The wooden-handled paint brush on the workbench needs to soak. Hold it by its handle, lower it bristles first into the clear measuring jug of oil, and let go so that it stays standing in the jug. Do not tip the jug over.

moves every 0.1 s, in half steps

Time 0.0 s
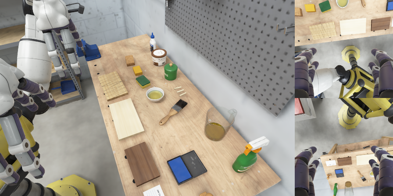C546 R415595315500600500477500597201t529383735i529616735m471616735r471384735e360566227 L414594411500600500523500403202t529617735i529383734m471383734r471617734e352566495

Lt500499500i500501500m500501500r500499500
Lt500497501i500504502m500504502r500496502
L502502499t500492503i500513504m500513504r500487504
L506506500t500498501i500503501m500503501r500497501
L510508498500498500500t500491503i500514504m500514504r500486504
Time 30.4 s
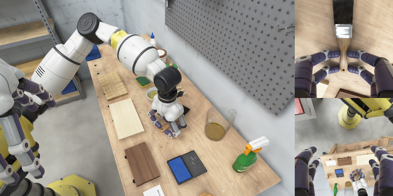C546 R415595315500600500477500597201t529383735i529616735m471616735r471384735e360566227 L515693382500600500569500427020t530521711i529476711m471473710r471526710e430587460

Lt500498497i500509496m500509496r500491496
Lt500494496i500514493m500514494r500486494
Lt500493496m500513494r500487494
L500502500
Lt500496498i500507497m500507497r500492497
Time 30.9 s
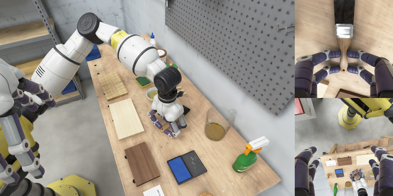C546 R415595315500600500477500597201t529383735i529616735m471616735r471384735e360566227 L515693382500600500569500428016t530521709i529479709m471476709r471524709e430587460

L500504500
Li500508496m500509496r500491496
Lt500495497i500510495m500510495r500489495
Lt500494497i500511495m500512495r500488495
hold
L500502500
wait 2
L499500498
L499496498
L499492498t500495498i500509496m500509496r500490496
L500486500t500497498i500507497m500507497r500492497
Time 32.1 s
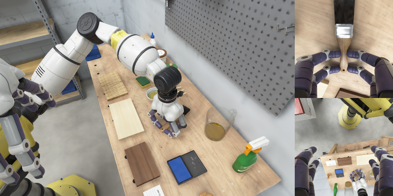C546 R415595315500600500477500597201t529383735i529616735m471616735r471384735e361566227 L515692381500600500569500428016t530521710i529479710m471476709r471524709e430586460

L500484500
L501484502t500496498
L500482500i500508496m500508496r500491496
L500480500t500495497i500509495m500510495r500490495
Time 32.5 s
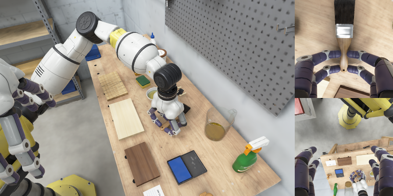C546 R415595315500600500477500597201t529383735i529616735m471616735r471384735e361566227 L515689381500600500569500428017t530521710i529479710m471476709r471524710e429585460

L500480500t500494497i500510495m500511495r500488495
L500480500t500493496i500511494r500487494
L500482500
L500482500m500512495
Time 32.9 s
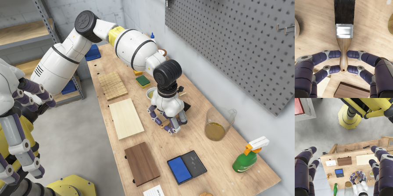C546 R415595315500600500477500597201t529383735i529616735m471616735r471384735e361566227 L515685382500600500569500428016t530521709i529479709m471476709r471524709e428584459

L500482500t500494497e502504504
L500482500e505510507
L500490500
hold
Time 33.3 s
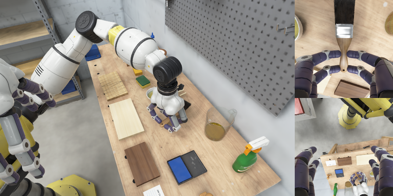C546 R415595315500600500477500597201t529383735i529616735m471616735r471384735e361566227 L515682381500600500569500428016t530521709i529479709m471476709r471524709e428585460

L500500500
hold
L500498500
L499484498
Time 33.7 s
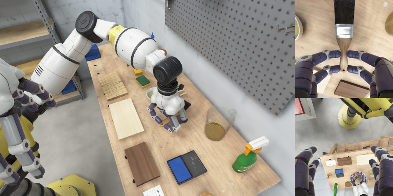C546 R415595315500600500477500597201t529383735i529616735m471616735r471384735e361566227 L515682382500600500569500428016t530521709i529479709m471476709r471524709e428585460

L497470499499498503500
L497462497497496503500
L498464496497496503500
L495466493495494504500
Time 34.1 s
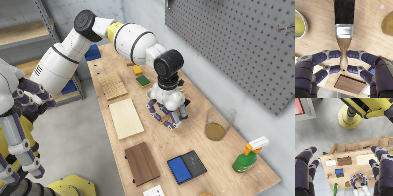C546 R415595316500600500477500597201t529383735i529616735m471616735r471384735e361566227 L514674381498600498571500429016t530521709i529479709m471476709r471524709e427583460

L493464490494492507500
L491462489492492508500
L490462487492490508500
L491462489491488510500
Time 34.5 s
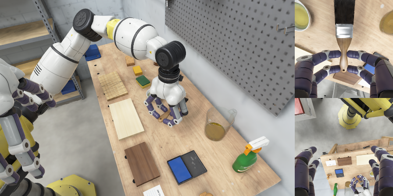C546 R415595315500600500477500597201t529383735i529616735m471616735r471384735e361566227 L512666378493599492576500435016t530521709i529479709m471476709r471524709e426582459

L490460487489488511500
L490460482487486510500e502506504
L490458481487484510500e502508506
L491458478485484511500
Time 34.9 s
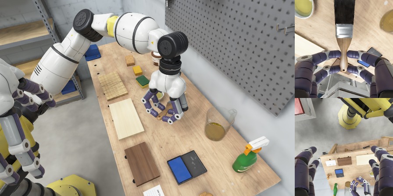C546 R415595315500600500477500597201t529383735i529616735m471616735r471384735e360566227 L509656373487597481583500444016t530521709i529479709m471476709r471524709e426583460

L492458475483484511500
L494460474483482511500
L495460474481480512500
L496458471479480511500
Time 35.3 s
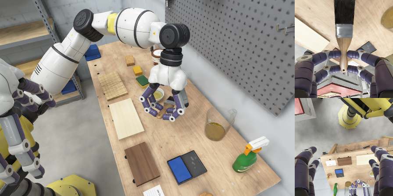C546 R415595315500600500477500597201t529383735i529616735m471616735r471384735e360566227 L508648368484593468589500455016t530521709i529479709m471476709r471524709e426583462

L499458472478480509500
L502458469478478509500
L505460470477478508500
L509462470475478508500
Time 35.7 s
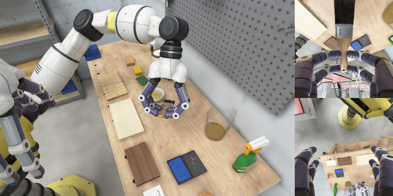C546 R415595315500600500477500597201t529383735i529616735m471616735r471384735e360566227 L509638360484585450596501471016t530521709i529479709m471476709r471524709e425584465

L512462473474476506500
L520464474474476505500
L524462475473474503500
L528464475473474503500
